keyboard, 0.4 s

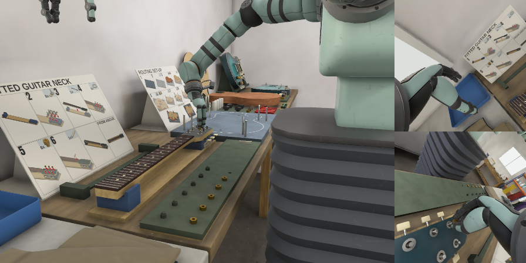R 10 249 1120, 0 100 0, 18 0 -98, 6, tips 13 29 105, 20 47 105, 6 49 106. L -227 -60 631, 0 100 0, 94 0 -34, 70, tips 12 2 105, 18 -80 105, 3 -81 105. Base. Camera 329, 0 24 97, 100 0 0

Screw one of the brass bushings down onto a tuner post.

R> f3 x6
